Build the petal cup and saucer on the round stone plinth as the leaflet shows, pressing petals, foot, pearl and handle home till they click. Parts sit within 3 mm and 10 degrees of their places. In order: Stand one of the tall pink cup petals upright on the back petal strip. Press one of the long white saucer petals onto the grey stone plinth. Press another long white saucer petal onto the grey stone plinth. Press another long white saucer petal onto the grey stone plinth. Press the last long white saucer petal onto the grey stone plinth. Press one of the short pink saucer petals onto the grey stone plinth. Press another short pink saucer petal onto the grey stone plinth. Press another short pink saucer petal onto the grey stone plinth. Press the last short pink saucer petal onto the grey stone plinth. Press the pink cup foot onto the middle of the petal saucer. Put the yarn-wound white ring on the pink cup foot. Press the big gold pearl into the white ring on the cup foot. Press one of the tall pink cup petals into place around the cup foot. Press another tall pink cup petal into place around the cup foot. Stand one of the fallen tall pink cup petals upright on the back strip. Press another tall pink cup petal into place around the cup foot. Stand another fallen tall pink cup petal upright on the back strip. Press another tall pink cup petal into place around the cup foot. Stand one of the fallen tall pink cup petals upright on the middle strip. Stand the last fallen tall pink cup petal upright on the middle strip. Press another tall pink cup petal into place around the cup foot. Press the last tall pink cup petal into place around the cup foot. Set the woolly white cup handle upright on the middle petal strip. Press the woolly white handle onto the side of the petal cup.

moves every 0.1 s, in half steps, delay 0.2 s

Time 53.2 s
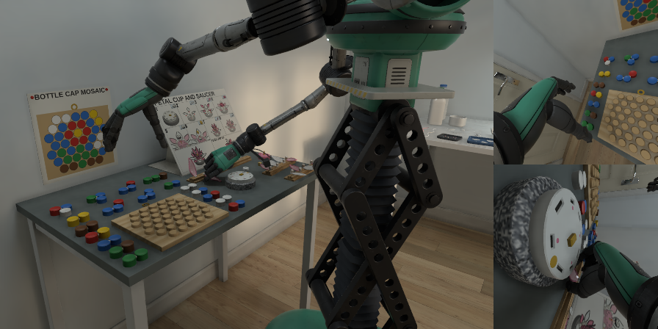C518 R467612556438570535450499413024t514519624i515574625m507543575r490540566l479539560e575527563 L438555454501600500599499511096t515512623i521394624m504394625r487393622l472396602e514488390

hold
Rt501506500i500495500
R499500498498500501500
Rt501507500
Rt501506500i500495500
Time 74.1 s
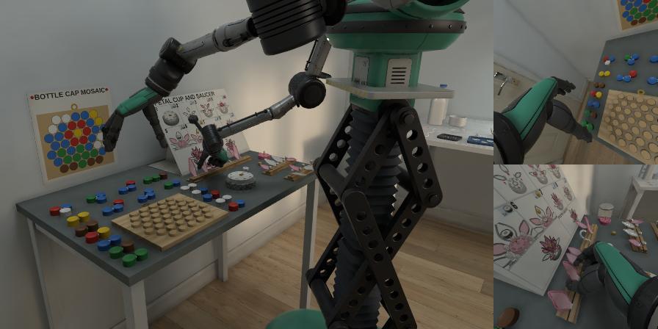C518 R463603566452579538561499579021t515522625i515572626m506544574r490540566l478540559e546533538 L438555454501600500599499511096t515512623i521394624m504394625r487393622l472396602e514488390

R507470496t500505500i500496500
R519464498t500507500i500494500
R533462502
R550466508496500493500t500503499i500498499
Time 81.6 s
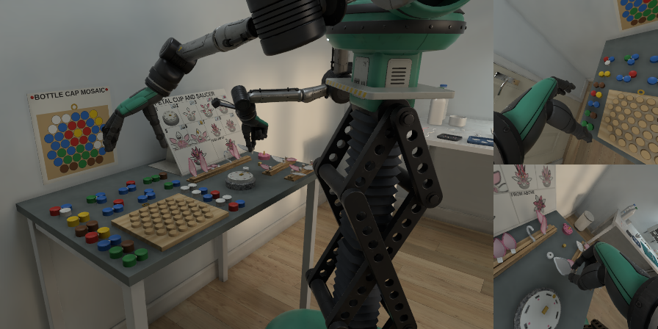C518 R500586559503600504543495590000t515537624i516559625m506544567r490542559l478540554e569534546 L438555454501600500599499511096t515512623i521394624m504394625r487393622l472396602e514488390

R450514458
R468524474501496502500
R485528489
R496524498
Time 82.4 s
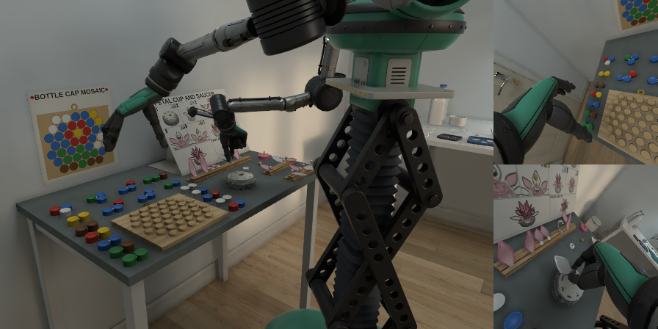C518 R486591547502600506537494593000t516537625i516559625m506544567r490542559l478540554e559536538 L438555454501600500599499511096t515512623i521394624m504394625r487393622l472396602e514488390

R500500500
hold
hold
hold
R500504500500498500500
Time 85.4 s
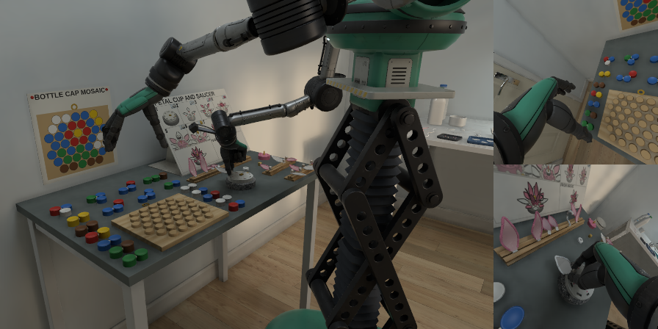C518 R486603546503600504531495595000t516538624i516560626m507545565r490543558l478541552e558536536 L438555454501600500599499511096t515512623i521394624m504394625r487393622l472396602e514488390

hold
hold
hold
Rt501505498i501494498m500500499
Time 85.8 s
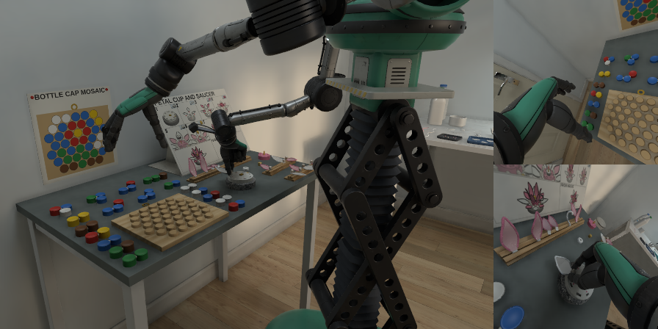C518 R486603546503600504531495595000t516538624i516560625m507545565r490543558l478541552e558536536 L438555454501600500599499511096t515512623i521394624m504394625r487393622l472396602e514488390

R502500499t500502499i500498499
Rt500499500i500501500m500500501
Rt500499500i500501500m500500501
Rt500498500i500502500
Rt500497500i500502500
Ri500502500
hold
Rt500497500i499500500m500499503r500499503l500499502
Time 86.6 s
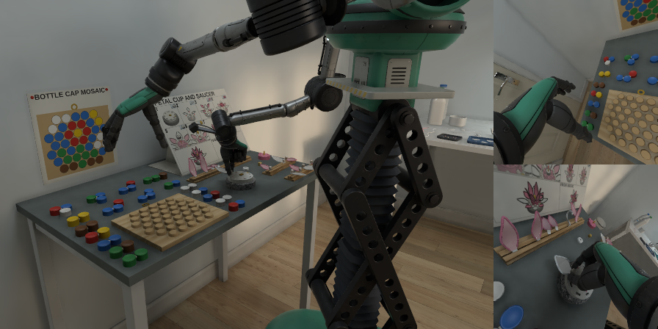C518 R487603546503600504531495595005t516534624i516563626m507545566r490543558l478541552e559536536 L438555454501600500599499511096t515512623i521394624m504394625r487393622l472396602e514488390

Ri499499500m500499505r500498504l501498503
Rm500500504r500500504l501498505
Rm500501503r500501503
Rm500500502r500500503l500500503
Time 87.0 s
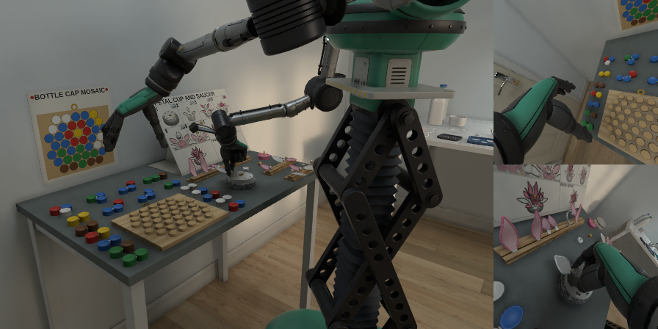C518 R487603546503600504531495595007t516532624i515563626m507544570r490541562l479539556e559536536 L438555454501600500599499511096t515512623i521394624m504394625r487393622l472396602e514488390

Rm500500502r500500502l500500502
Rt499500500m499500502
Rt500498500i500501500m499500502r500499501l500500501
R500492500r500499501l500500501
R501484502t500499500
R504476502m500499501r500499501
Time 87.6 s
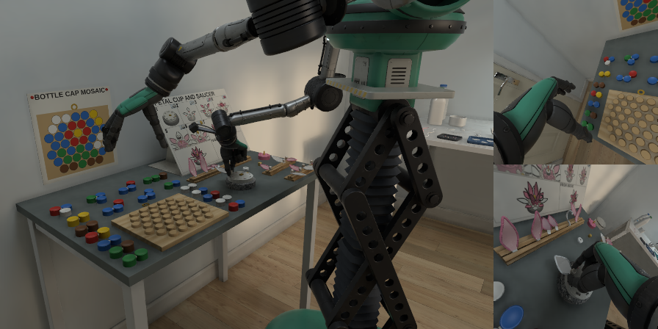C518 R487603546503600504531495595008t515531624i515563626m506544573r490541565l479539559e559536536 L438555454501600500599499511096t515512623i521394624m504394625r487393622l472396602e514488390

R510472502500498500500t500499500i500501500
R519470505499490498500
R530474509500482497500
R537480511500468497500
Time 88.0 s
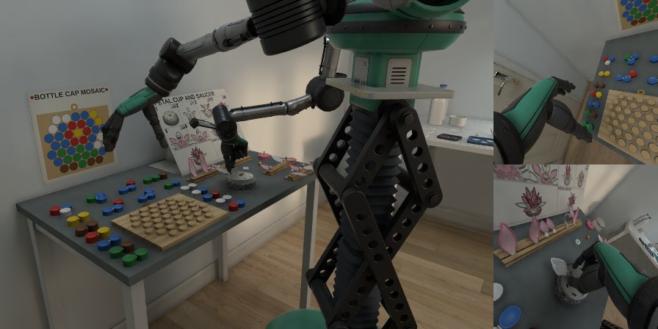C518 R488598547503600504530495595009t515530624i516564626m506543574r490540566l478539559e562536538 L438555454501600500599499511096t515512623i521394624m504394625r487393622l472396602e514488390

R540486511500456497500
R545490510501446494500
R545490510501440494500e566464577
R545492510501436494500
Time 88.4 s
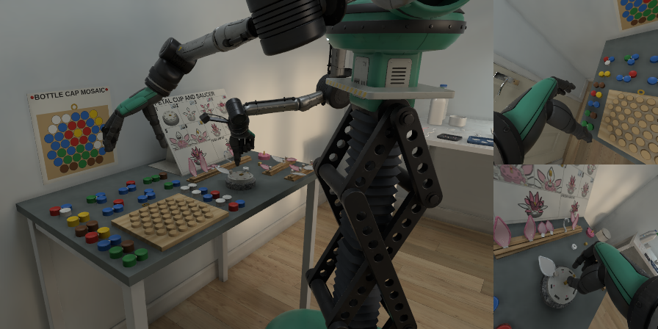C518 R495594549504600505506495600010t515529624i516564626m506543574r490540566l478539560e575533548 L438555454501600500599499511096t515512623i521394624m504394625r487393622l472396602e514488390

R545494510502436496500
R545496510502436496500
R543496511502438496500
R543496511502438496500e529420585
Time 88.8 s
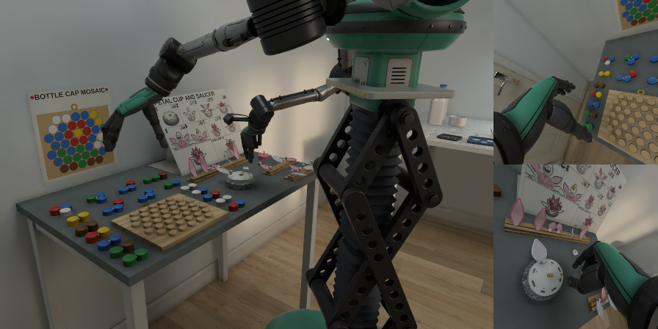C518 R505592552504599509456494590010t515529624i516564626m506543574r490540566l478539560e587522565 L438555454501600500599499511096t515512623i521394624m504394625r487393622l472396602e514488390

R543498511503438497500e517412584
R543498511503436497500e507408580
R543500511503436497500e496408571
R543500511504438499500e485410564
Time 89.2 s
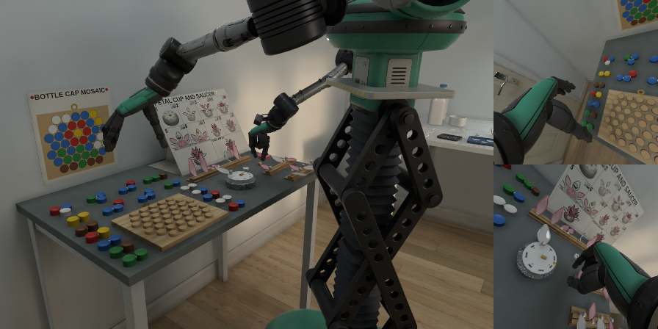C518 R512591555502599513425493566010t515529624i516564626m506543574r490540566l478539560e591505582 L438555454501600500599499511096t515512623i521394624m504394625r487393622l472396602e514488390

R543500511504438499500
R539502509502444499500
R533502509502452499500e466438534
R533502509503458500500e417438540
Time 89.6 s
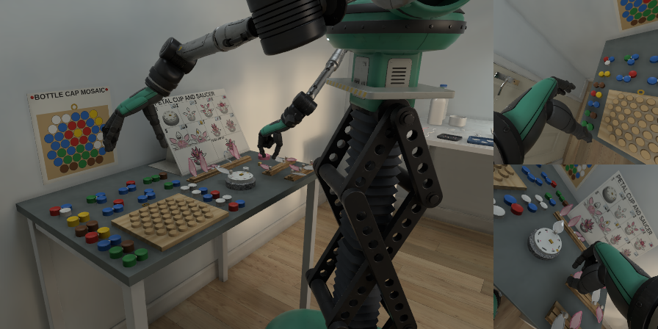C518 R520591557497599516404492527010t515529624i516564626m506543574r490540566l478539560e587487593 L438555454501600500599499511096t515512623i521394624m504394625r487393622l472396602e514488390

R537502511503452500500e370436540
R540504517504444499500e364440527
R545506520504438499500e395456511
R545506520504438502500
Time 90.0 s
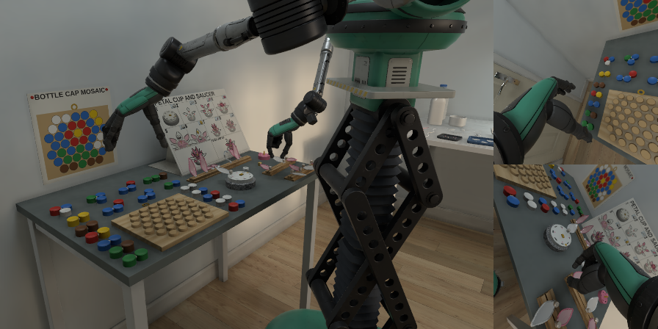C518 R527592558491598516401492493010t515529624i516564626m506543574r490540566l478539560e566475600 L438555454501600500599499511096t515512623i521394624m504394625r487393622l472396602e514488390

R550510516503442500500
R544510516503448503500
R537512514501456502500
R529514510501466502500
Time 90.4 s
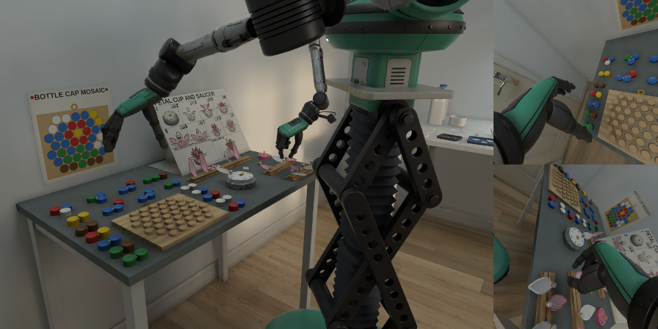C518 R535593562483598513413492452010t515529624i516564626m506543574r490540566l478539560e556470600 L438555454501600500599499511096t515512623i521394624m504394625r487393622l472396602e514488390

R519514508501478502500
R514516504500488500500e516510497
R507514502e509508498
R503508500e503506497
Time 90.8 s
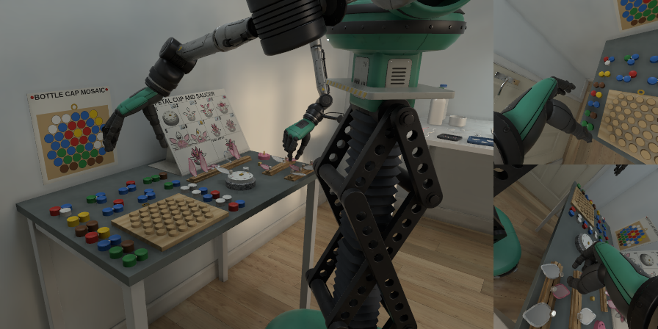C518 R540596563479597510425491434010t515529624i516564626m506543574r490540566l478539560e559472600 L438555454501600500599499511096t515512623i521394624m504394625r487393622l472396602e514488390

R500502500500500500500e502502499
R500500500e502500499
Re502502499
hold
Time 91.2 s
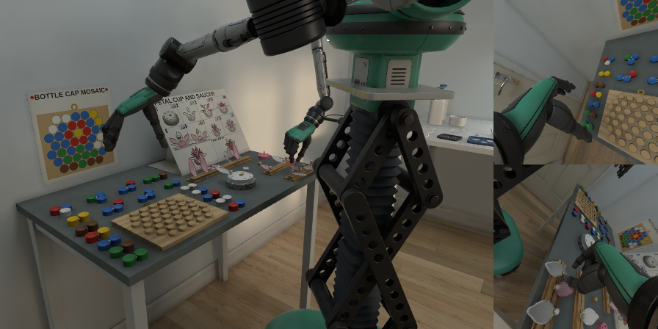C518 R541598564479597510426491433010t515529624i516564626m506543574r490540566l478539560e559473600 L438555454501600500599499511096t515512623i521394624m504394625r487393622l472396602e514488390

R500500500
hold
hold
R496506498
R493516498501500502500
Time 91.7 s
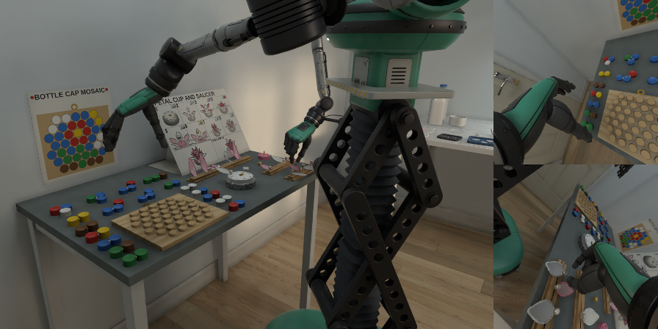C518 R541598564480597510426491433010t515529624i516564626m506543574r490540566l478539560e560473600 L438555454501600500599499511096t515512623i521394624m504394625r487393622l472396602e514488390

R492524496
R495528497
R496526498
R499524498
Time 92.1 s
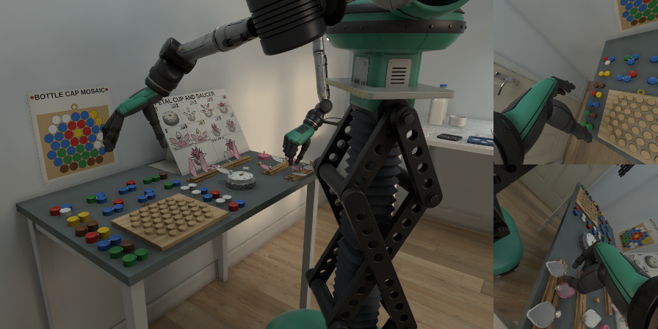C518 R540602563479597510426491433010t515529624i516564626m506543574r490540566l478539560e564477600 L438555454501600500599499511096t515512623i521394624m504394625r487393622l472396602e514488390

R500518500
R500512500
R500506500
hold
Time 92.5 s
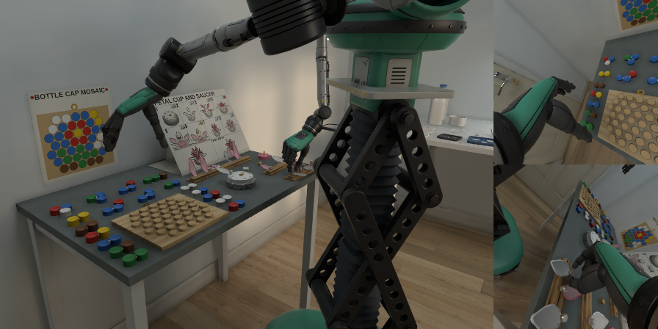C518 R539606563479597510426491433010t515529624i516564626m506543574r490540566l478539560e567481599 L438555454501600500599499511096t515512623i521394624m504394625r487393622l472396602e514488390

hold
Rt500502500i500497500
Rt500505500i500495500
Ri500495500
Rt500505500i501494500
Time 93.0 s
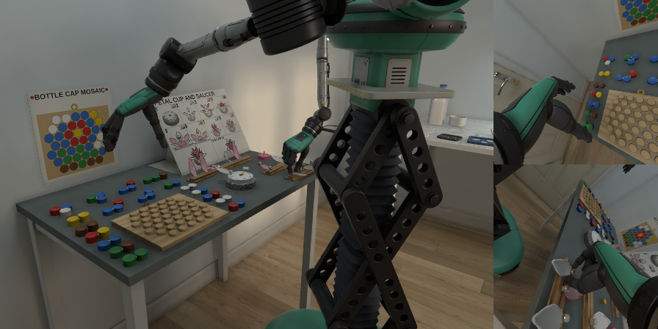C518 R539607563479597511426491433008t515530624i516563626m506543574r490540566l478539560e567481599 L438555454501600500599499511096t515512623i521394624m504394625r487393622l472396602e514488390

Rt500504500i501494500
Rt500504500i501494500
Rt500503499i500496498
Rt500504498i500495497m500500497r500501498l501501498
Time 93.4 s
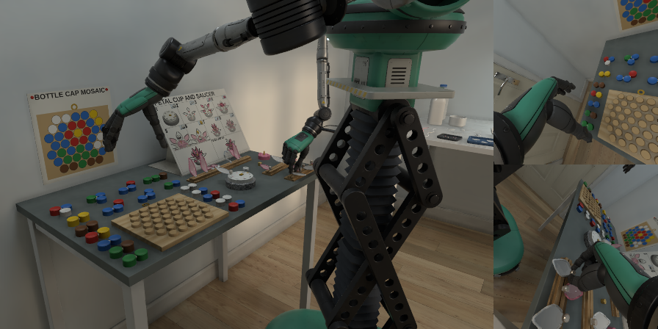C518 R539607563479597510426491433001t515534625i516558626m506543574r490540566l478539560e567481599 L438555454501600500599499511096t515512623i521394624m504394625r487393622l472396602e514488390

Rr500500497
R500496500i501496499m500500497l501500497
R500490500t501505499m500500497r500500497l500500498
R500486500m500500497l500500498
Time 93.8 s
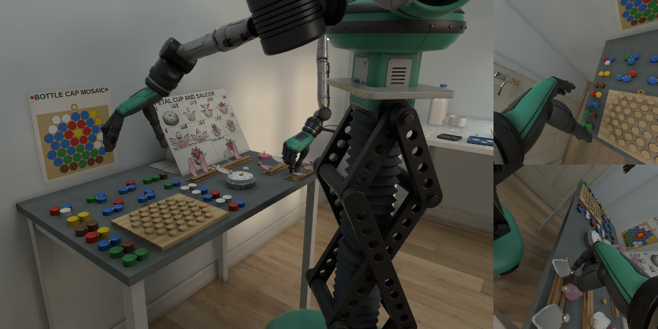C518 R539607563479597510426491433001t515534624i516557625m506543571r490540563l479540557e567481599 L438555454501600500599499511096t515512623i521394624m504394625r487393622l472396602e514488390

R498484501r500501498l500501498
R500486500i500495498m500500498r500501498
R500490500
hold
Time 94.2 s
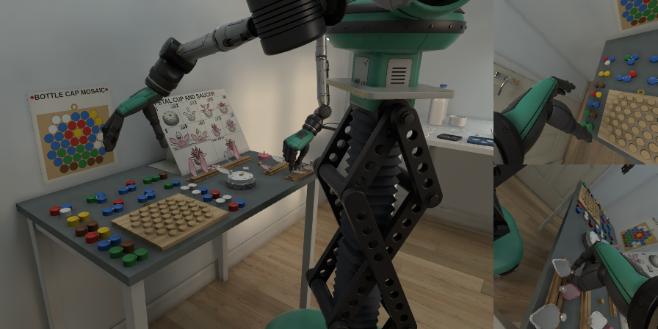C518 R539604563479597510426491433001t515535624i516557626m506544569r490541561l479540555e565478600 L438555454501600500599499511096t515512623i521394624m504394625r487393622l472396602e514488390

hold
hold
hold
hold
hold
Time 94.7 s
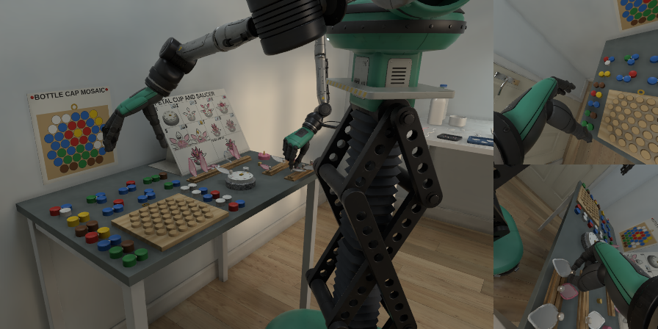C518 R539603563479597511426491433001t515534624i516557625m506544568r490541560l479540555e564478600 L438555454501600500599499511096t515512623i521394624m504394625r487393622l472396602e514488390

R499492498
R500484497
R502474493
R503466485
R503460472499496498500
R501458457497492497500
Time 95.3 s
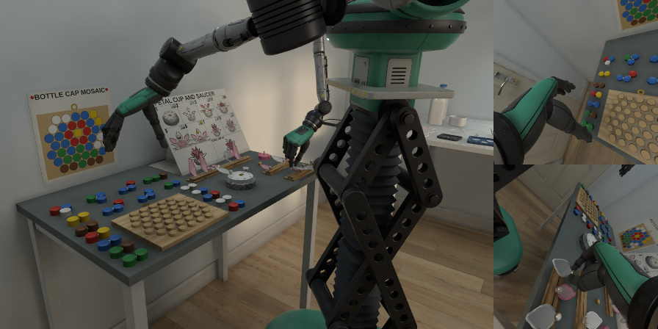C518 R539599562479597510426491433001t515534624i516557625m506544568r490541560l479540555e560474600 L438555454501600500599499511096t515512623i521394624m504394625r487393622l472396602e514488390

R490456441498486494500
R474458431497480490500
R441466432496472485500
R417476444496470483500
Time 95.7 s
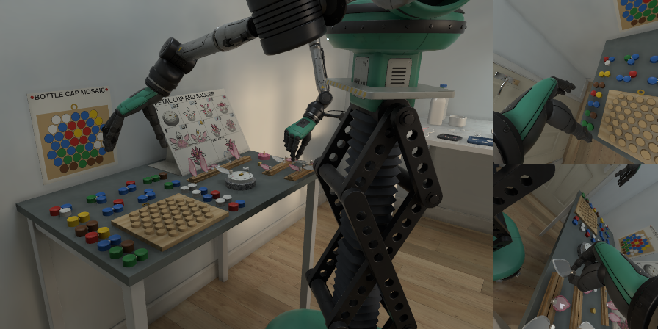C518 R539591552481598508431493428001t515534624i516557625m506544568r490541560l479540555e553468600 L438555454501600500599499511096t515512623i521394624m504394625r487393622l472396602e514488390

R424486464496474485500
R446494485497482490500
R461500496499488493500
R461502496499490493500
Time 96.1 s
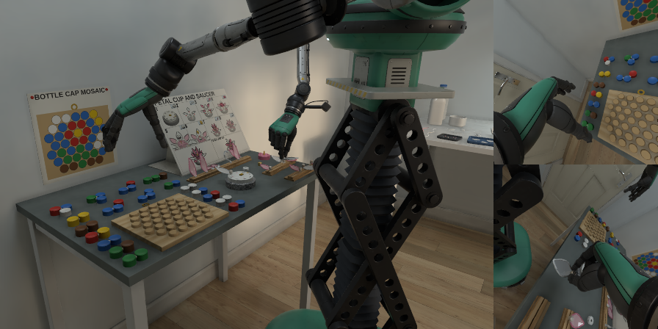C518 R524587542491600503446498416001t515534624i516557625m506544568r490541560l479540555e549465600 L438555454501600500599499511096t515512623i521394624m504394625r487393622l472396602e514488390

R462502492498490494500
R461502493499490496500
R466506500503492495500
R471506503502494496500
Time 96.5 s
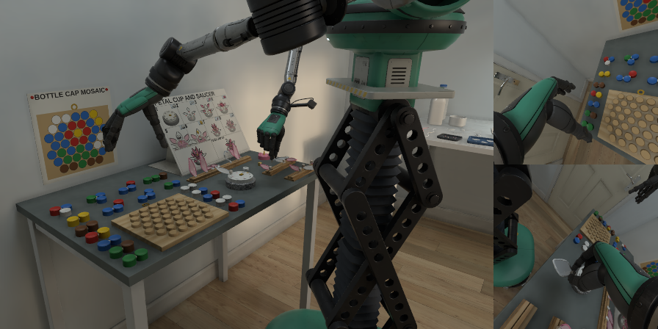C518 R518587541495600502451499413001t515534624i516557625m506544568r490541560l479540555e552468600 L438555454501600500599499511096t515512623i521394624m504394625r487393622l472396602e514488390

R476504499497494497500e521530501
R479502497497494497500e526530500
R480504498497494497500e527532498
R479506499500494497500
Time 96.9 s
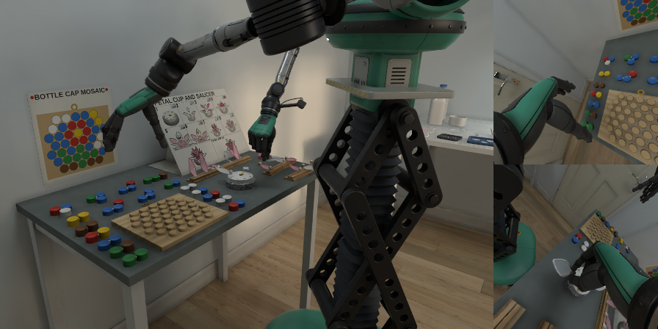C518 R512588541498600502455501410001t515534624i516557625m506544568r490541560l479540555e556474600 L438555454501600500599499511096t515512623i521394624m504394625r487393622l472396602e514488390

R479506499
R477504501500496497500
R474510500500494497500
R467524501500494497500
